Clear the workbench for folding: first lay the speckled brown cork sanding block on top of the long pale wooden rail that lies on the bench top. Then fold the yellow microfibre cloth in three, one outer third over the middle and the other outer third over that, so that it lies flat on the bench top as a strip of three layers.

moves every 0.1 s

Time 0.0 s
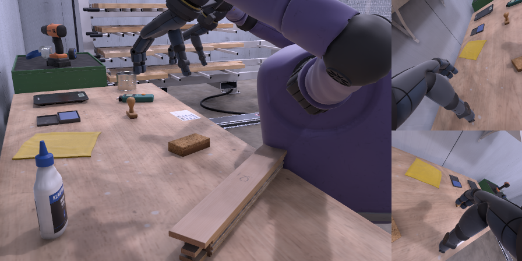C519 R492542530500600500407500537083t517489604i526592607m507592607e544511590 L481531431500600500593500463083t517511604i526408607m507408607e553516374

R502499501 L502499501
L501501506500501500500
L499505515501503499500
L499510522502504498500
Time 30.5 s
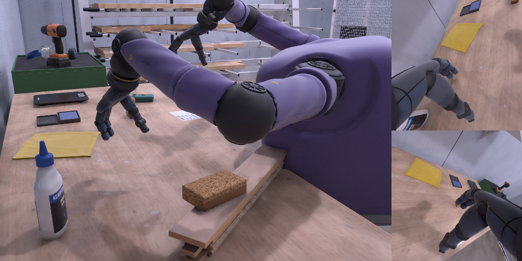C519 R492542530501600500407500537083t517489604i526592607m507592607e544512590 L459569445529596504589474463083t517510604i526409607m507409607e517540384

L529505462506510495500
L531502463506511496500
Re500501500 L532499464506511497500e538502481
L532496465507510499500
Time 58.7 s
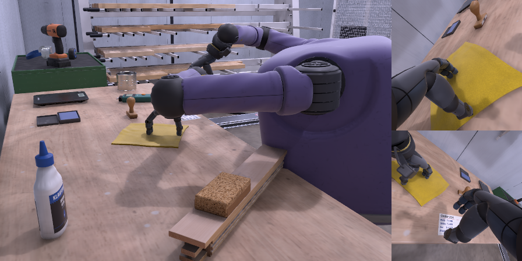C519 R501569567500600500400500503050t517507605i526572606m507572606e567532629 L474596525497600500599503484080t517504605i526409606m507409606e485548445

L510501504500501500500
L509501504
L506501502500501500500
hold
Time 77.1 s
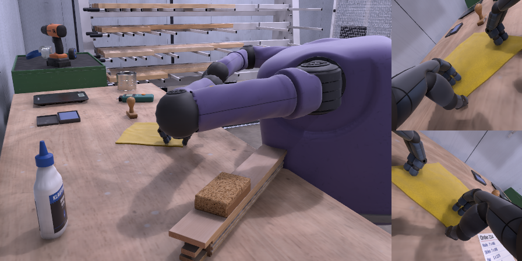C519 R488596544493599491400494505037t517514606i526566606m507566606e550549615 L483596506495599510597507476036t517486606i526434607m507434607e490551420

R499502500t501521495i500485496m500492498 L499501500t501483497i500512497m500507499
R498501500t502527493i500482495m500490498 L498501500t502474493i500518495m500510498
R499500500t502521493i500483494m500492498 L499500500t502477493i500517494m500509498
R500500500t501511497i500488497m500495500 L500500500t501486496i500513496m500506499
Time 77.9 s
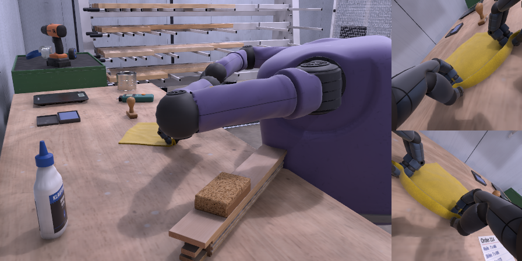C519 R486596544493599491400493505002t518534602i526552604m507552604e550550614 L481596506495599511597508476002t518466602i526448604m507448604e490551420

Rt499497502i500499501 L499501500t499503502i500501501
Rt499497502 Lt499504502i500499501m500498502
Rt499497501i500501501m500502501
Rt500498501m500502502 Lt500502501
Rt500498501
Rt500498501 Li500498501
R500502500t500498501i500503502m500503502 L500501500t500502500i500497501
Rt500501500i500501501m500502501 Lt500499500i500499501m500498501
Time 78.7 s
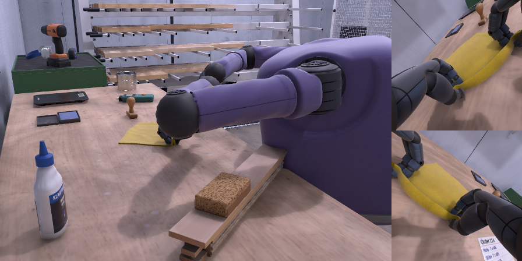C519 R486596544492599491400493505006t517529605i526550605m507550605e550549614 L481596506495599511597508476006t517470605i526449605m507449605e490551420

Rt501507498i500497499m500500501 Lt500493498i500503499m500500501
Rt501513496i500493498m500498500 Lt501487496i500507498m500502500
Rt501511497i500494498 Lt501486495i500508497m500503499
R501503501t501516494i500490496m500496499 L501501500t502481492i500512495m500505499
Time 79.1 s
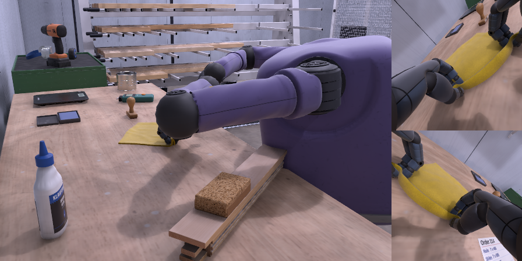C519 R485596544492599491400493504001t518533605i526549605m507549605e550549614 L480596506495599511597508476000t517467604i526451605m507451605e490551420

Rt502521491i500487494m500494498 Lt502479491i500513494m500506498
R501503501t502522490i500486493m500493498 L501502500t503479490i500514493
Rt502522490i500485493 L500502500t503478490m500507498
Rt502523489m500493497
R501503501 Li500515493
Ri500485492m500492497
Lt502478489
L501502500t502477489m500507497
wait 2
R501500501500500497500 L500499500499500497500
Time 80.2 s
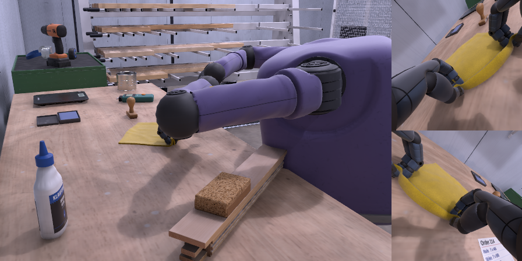C519 R485596544493599491400493504000t518533605i526549605m507549605e550549614 L480596506495599510597507476000t517467604i526451605m507451605e490551420

R500498501500500495500 L500496500498500495500
R500494501500500494500 L499493499498500494500
R500491500500500493500 L498490499498500494500
R498489499500500493500 L497489500498500493500
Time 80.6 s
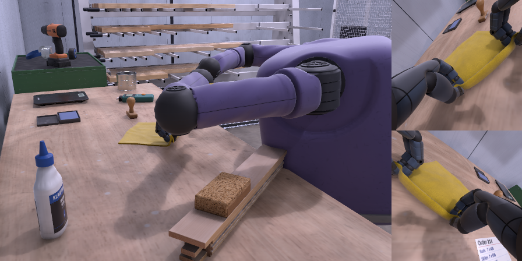C519 R485594544503600492400503504000t518533605i526548605m507548605e548547612 L479593506505600507597497476000t517466604i526451605m507451605e490549420

R497490499499499492500 L497490501498501492500
R495490501499499492500 L496491501498501493500
R493490501500499493500 L494491501499501493500
R493492501500499494500 L493492501499501494500
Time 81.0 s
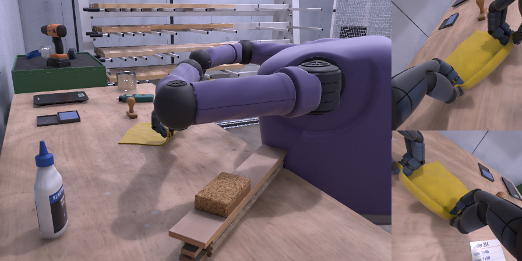C519 R482590544514599491401515503000t518533605i526548605m507548605e546544609 L477590506516599505596486475000t517467604i526451605m507451605e490547421

R494494500499500495500 L494493501499501495500
R497496501t502524489 L497495501m500507497
hold
Ri500485492
hold
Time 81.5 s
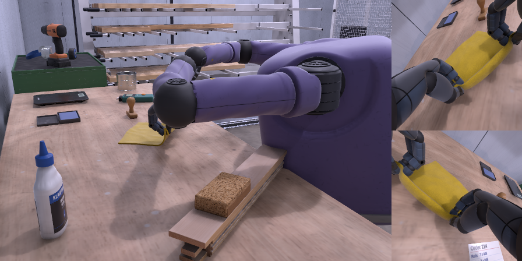C519 R481589545518598490402518503000t518533605i526548605m507548605e545543608 L475589506519598504595482474000t517467605i526451605m507451605e490546421

R501499500
Rm500492497
hold
hold
Ri500484492
hold
hold
Rt502525488
hold
hold
hold
hold
Rm500492496
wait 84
R499499501500499498500 L499499500499500498500
R497499501500499497500 L496499501499500497500
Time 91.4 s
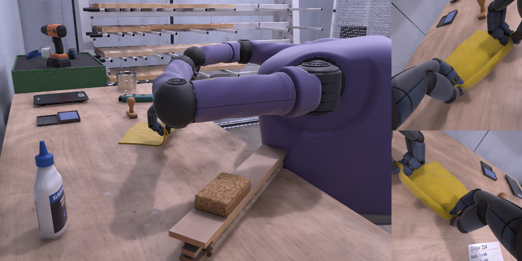C519 R480589545520598490402520502000t518533605i526548606m507548606e545543607 L475589506521598503595480474000t517467605i526451605m507451605e490546421

R496499501500499496500 L495498502499500496500
R496498501500499495500 L495498502499500496500
R494498501500499495500 L495499502498500495500
R494499501500499495500 L495500502498501494500m500507497
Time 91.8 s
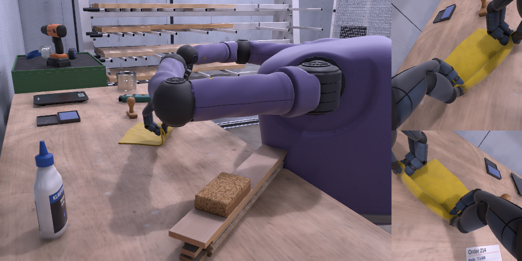C519 R477589545527596491404527501000t518533605i526548606m507548606e543543604 L472589507528596501593473475000t517467605i526452605m507452605e489546423

R494500502500500494500 L493500501499501494500
R494500502500500494500 L493501501499501495500
R494501501500499494500 L494502501498500495500
R495503501500499494500 L495503501498500494500i500515492e498498508
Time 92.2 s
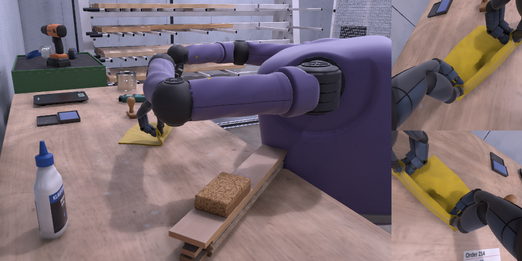C519 R475590546535593491406535500000t518533605i526548605m507548605e540543599 L469590507536593499590465475000t517467605i526452605m507452605e488546426

R496504501499500495500 L495503501499501495500
R496504501499500496500 L495503501499501496500
R496504501500500497500 L496505501499500497500
R496504501500500498500 L496506501499500498500
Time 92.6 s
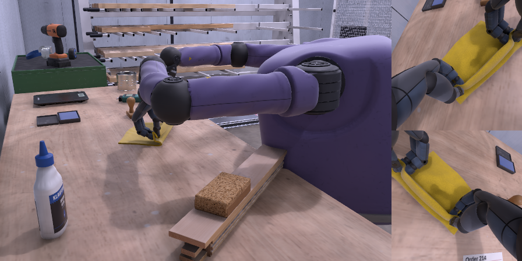C519 R472592546542590490409542500000t517533605i526548605m507548605e538544594 L466592508542591497587458475000t517467605i526452605m507452605e488546428

L498503501
hold
hold
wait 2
R501500501500500501500t502522490i500486493m500493497 L501498500t502478490i500513494m500506498
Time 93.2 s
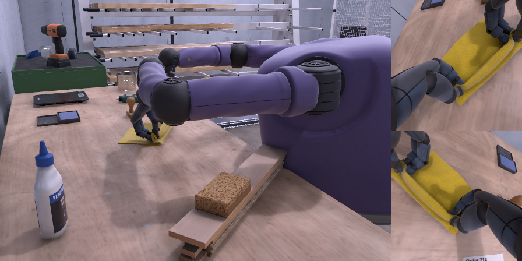C519 R472593546542590490409542500000t517533605i526548605m507548605e538544593 L466593508543590497587458475000t517467605i526452605m507452605e488547428

R501500501501500502500t501511495i500494497m500499499 L501497500501500502500t501490496i500505498m500500499
R502499501501500504500t500495500i500506501m500508501 L501497501501500504500t500505500i500494501m500493501
R502498501500501506500t499492501i500507501m500507501 L502497500502500506500t500508501i500492502m500492502
R501498501500501508500t499481501i500518501m500518501 L502497500502499507500t500519500i500482501m500484501
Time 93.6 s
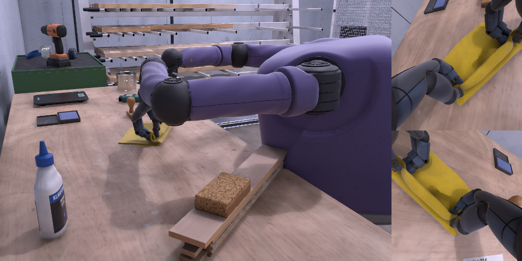C519 R472593546537593491407537501007t517530605i526552606m507552606e539544596 L466593508538593499589463474007t517470605i526447606m507447606e488547427

R501498500501501509500t499490500i500508500m500507500 L501498499502499508500t500511501i500492501m500493501
R501498500501501509500t500485500i500514500m500514500 L501498500502499509500t500516500i500486500m500486500
R501498501500501509500t500497500i500502500m500502500 L501499500502499509500t500504500i500497500m500497500
R501498501500500508500t500487500i500513500m500513500 L501499500502500508500t500514500i500486500m500486500
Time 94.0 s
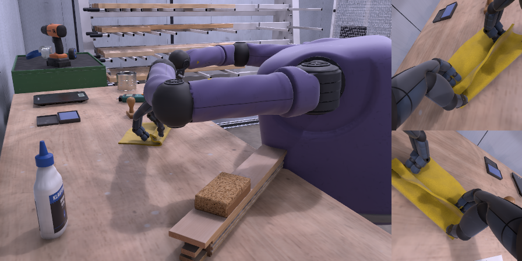C519 R471593546523597491403524502036t516515606i526566607m507566607e541544600 L465592508525597502594476475037t517486606i526433607m507433607e489547425

R501498501500500507500t500497500i500503500m500503500 L501498500502500507500t500503500i500497500m500497500
R502498500500500505500t500486500i500514500m500514500 L501498500501499505500t500513500i500487500m500487500
R502499500500500503500t501487500i500512500m500512500 L501498501501500503500t500511500i500489500m500489500
L501498501
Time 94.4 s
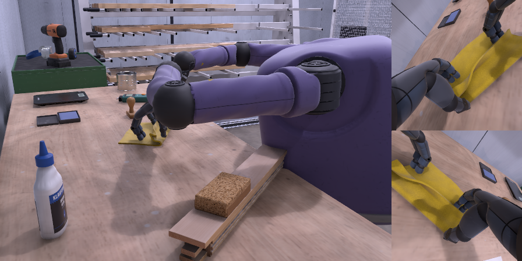C519 R471593546516598491401516502059t516503606i526578607m507578607e542545603 L465592508518598504595484474059t517497606i526422607m507422607e489547423

L501498500500500500500
hold
hold
R500497500500501505500 L500499500501499505500t500499500
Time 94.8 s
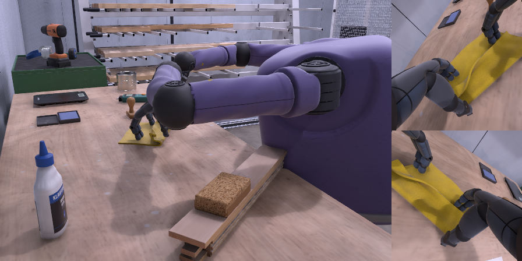C519 R471593546516598491401516502070t517497606i526583607m507583607e542545603 L465592508518598504595484474069t517502606i526417607m507417607e489547423

R498495500500502510500t500504501i500497500m500499500 L498499499503499510500
R497495502500502510500t500502500i500499500 L497499498503499510500t500495501i500503500m500501500
R496497502500501509500t500506501i500496500m500498500 L496499499502499509500t500498500m500503500
R496498502501500508500t499501500i500498500m500498500 L495498500502499508500t500492501i500505500m500502500
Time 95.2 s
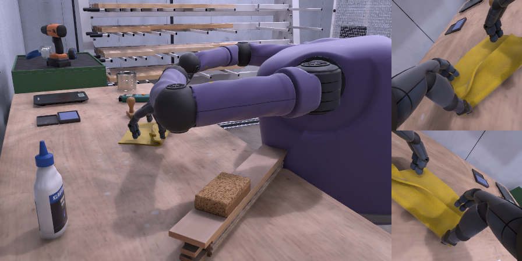C519 R469592547501600491400502505066t517500606i526581607m507581607e544545606 L463592508503600508597499476065t517499606i526419607m507419607e490549421

R496497501501500507500t500505501i500495500m500497500 L495496501502499507500t500498500m500503500
R495496501500501505500t500500499i500498500 L495496501502500505500t500494500i500505500
R494497502500501503500t500500499i500496500m500496500 L494497501501500503500t500500499m500503499e499497501
R493498503 L493498500t500498500m500501500
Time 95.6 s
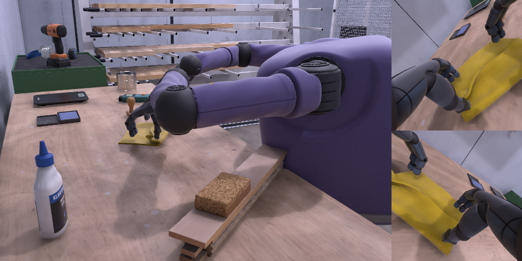C519 R465591547494599492400494505060t517503606i526578607m507578607e544546606 L459591508496599510597507476056t517494606i526423607m507423607e490548421

R493499503500500501500t500502500i500496500m500496500 L493499501t500489500i500510499m500505500
R493499502t500504500 L492499501t500497500i500503500m500502500
R492499502t500503500m500499500 L492500502t500490499i500508499m500504499
R492500501500500499500t500511500i500492499m500496500 L493501502500500499500t500501500i500503500m500502500
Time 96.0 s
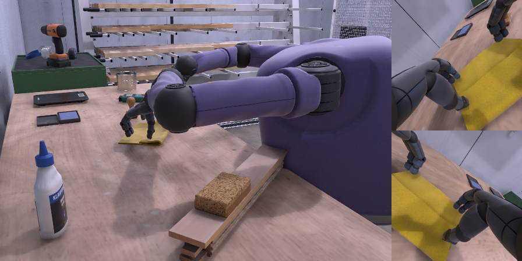C519 R461591548493599492400493505054t517505606i526575607m507575607e543546604 L455592508496599510597507476046t517489606i526427607m507427607e490548421

R493502501500500498500t500504500i500495500m500495500 L493501503t500503500i500501500m500501500
R492501500500499498500t500503500 L492500503499500498500t500503500i500501500m500501500
R492500500499499498500t500503500i500496500m500498500 L492500503499500498500
R492499500499500498500t500512498i500491498m500495499 L493500503499501498500t500494499i500504499m500502499
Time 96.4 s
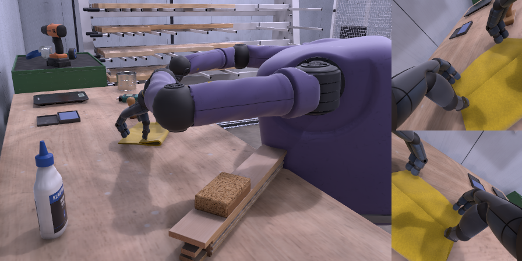C519 R457592548496600491400497504044t517510606i526569607m507569607e541546601 L451593509499600509597504476045t517490606i526430606m507430606e489549423

R492499500500500498500t500503500i500498500m500498500 L493499502499501498500t500497500i500503500m500503500
R492498500500500498500t500503500i500495500m500497500 L492498502500500498500t500493499i500506499m500503500
R494499500500500498500t500497500i500501500m500501500 L493499503500500498500t499500500i500502501
R497499500i500501500m500501500 Lt500492499i500505500m500502500
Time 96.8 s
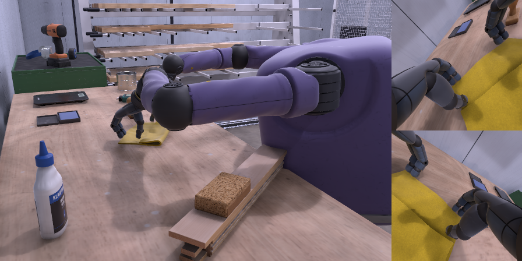C519 R454592548500600491400500504034t517515606i526565606m507565606e539546596 L448593510502600509597500476035t517484605i526433606m507433606e488549426

Lt500502500i500500501m500500501
L501498500i500499500m500499500
hold
R501499501t500499500
R500500502 L499499502
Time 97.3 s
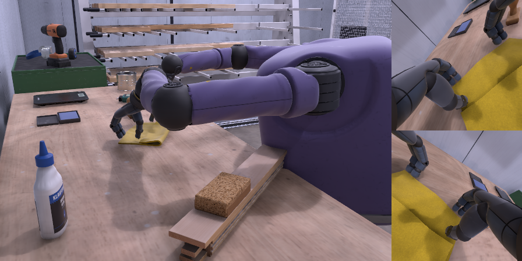C519 R453592548500600491400500505037t517514605i526567606m507567606e539546596 L447593511502600509597500475037t517486605i526433606m507433606e488549426

R498502502500500499500i500501500m500501500 L497500503499500499500t500501500i500499500m500499500
R497503502 L497501503
R497504502500500499500t500499500 L497502502499500499500t500501500
R499505502501499499500 L499503501t500501500
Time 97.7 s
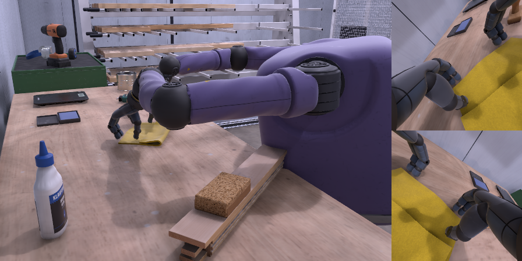C519 R451594549502600491400502505039t517513605i526567606m507567606e538547594 L446594511504600507597498476039t517487605i526432606m507432606e488549428

R501504501500499499500 L500503500500500499500
R502502500500500499500 L500501499500500499500
L501499500
hold
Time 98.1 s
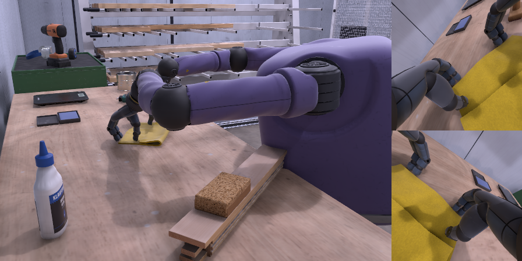C519 R451596549503600492400504504039t517513605i526568606m507568606e538548593 L445595511505600507597497475039t517487605i526432606m507432606e488549428

hold
R501499501 L501500500
R501501501 L501502500
R502502500 L502503500
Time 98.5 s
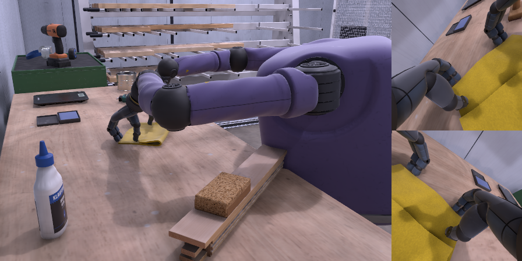C519 R451596549503600492400503504039t517513605i526567606m507567606e538548593 L445596511505600507597497475039t517487605i526432606m507432606e488550428

R502503500 L502503500
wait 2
Lt500501501
Rt500500501m500501501
R503503500t500504500i500498500m500499500 Lt500496500i500502500m500501500
Rt501511499i500493499m500497500 L503502500t501489499i500507499m500504500
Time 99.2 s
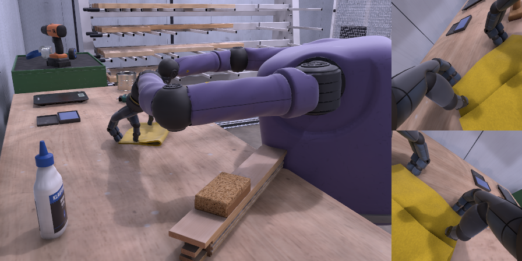C519 R451596549502600492400503504039t517513606i526568606m507568606e538548593 L445596511505600507597497475039t517487606i526433606m507433606e488550428

R504502500t501519496i500487497m500493499 L504502500t501480496i500513497m500507499
R505502499t502526493i500481495m500489498 L504502499t502473492i500519495m500510498
R505502500t502523493i500482495m500490498 L504502499t502476492i500518494m500509498
R504501500t501513497i500488497 L504501499t501488497i500512497m500505500
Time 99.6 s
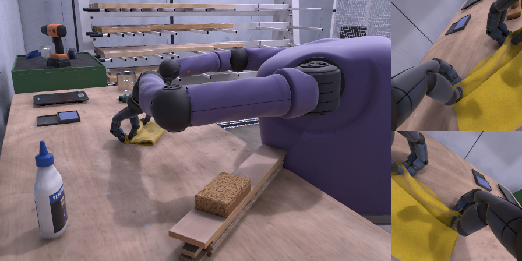C519 R452597549503600492400503504002t519536601i526554603m507554603e538548594 L446597511505600507597497475001t518463600i526446603m507446603e488550428

R504500500t500503500i500493499m500499501 L504500499t500499501i500506499
R505501499t499498502i500496500 L504500500t499503502i500503500
R505501499t499497502i500496500m500500501 L505501500t499504502i500503500m500500501
R505502500t499496502i500497500m500500501 L505502500t499505503i500502501
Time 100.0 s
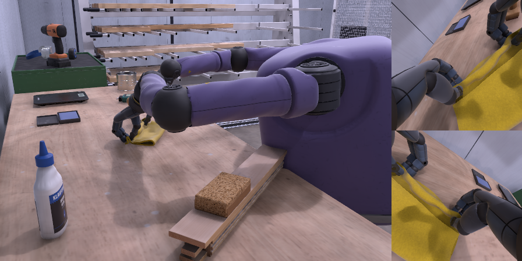C519 R453596549503600492400503504003t518535603i526553605m507553605e538548595 L447596511505600507597497475002t518465602i526446605m507446605e488550427

R504502500t499496501 L504502499
R505502500t499496502i500499501 L505502499t499504502m500500501
Rt499495502m500501501 Lt499504501
Rt499495502i500500501 L503503500t499505502i500501501
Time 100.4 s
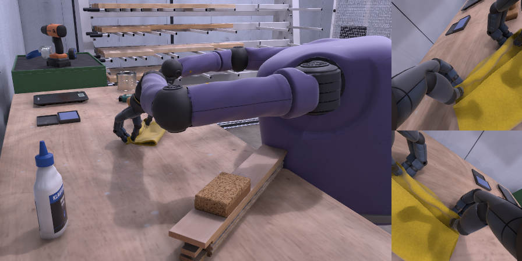C519 R454596549502600492400503504006t517532604i526554605m507554605e539548596 L448596511504600508597498475004t518466603i526447605m507447605e488550427

hold
Lt499505502i500500501m500499501
hold
Rt499500500i500498500m500499500 Lt500501500i500502499m500501500
R503503500t500504499i500495499m500498500 L503503500
Rt500506498i500494498m500497499 Lt499501501i500502500
R503503501m500498500 L503503500
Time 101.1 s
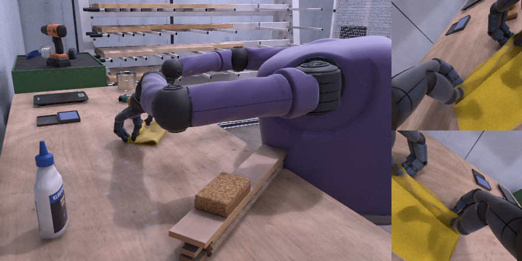C519 R454596549503600492400503504003t517533604i526551605m507551605e539548596 L448596511505600507597497475004t517467604i526448606m507448606e488550427

Rt500503499i500497499 Lt499500500i500502499
Rt501508498i500493498m500498500 Lt500494498i500506498m500503499
R503503500t502516494i500488495m500495498 L503503499t501488495i500511495m500506498
Rt502520491i500485493m500493497 Lt502481491i500515493m500508497
R503503500t502520491i500485493m500492498 Lt502481491i500515493
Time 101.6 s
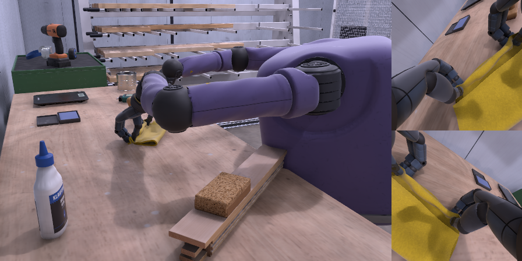C519 R455596549503600492400503504000t518535604i526550605m507550605e539548596 L449596511505600507597497475000t517465603i526450605m507450605e488550427

L502502500t502481491m500507497
Ri500485493 Lt502481491
Rt502520490i500484492m500492497 Li500515493
R503503499t502521490 Lt502480491
hold
Rm500492497 Lm500508497
Li500516492
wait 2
R503500499499500501500 L503500499500500501500t502480490
R504497499499500503500 L503497499501500503500
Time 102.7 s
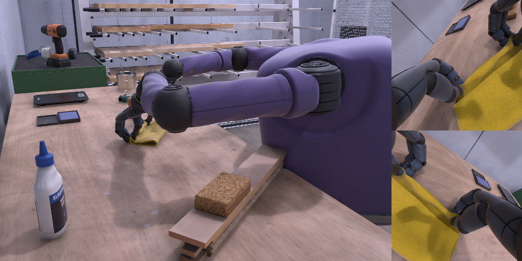C519 R455596548502600491400502504000t517535604i526550606m507550606e539548596 L449596511504600508597498475000t518464604i526451605m507451605e488550427

R505493499500500505500i500484492 L503494499501500505500
R505491499500500506500m500491497 L504492498502499506500
R505491499500501507500 L505491498502499507500m500508497
R506493499500501507500 L506493500502500507500
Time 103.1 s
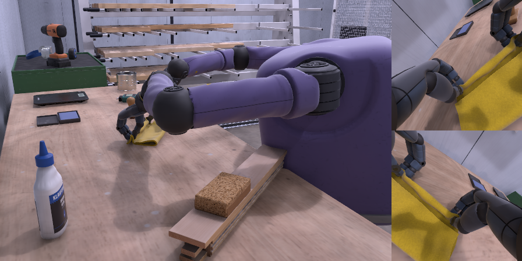C519 R456594548495599491400495504000t517535604i526549606m507549606e541547600 L449594510497599510597505476000t517464604i526451605m507451605e489550424

R507494500500500507500i500484491 L506494500502500506500
R507495500500500506500t503522489m500491496 L506495500501499506500i500516492
R506496500501501505500 L507497500501499505500t503479490
R505497500501501505500 L507498500501500504500
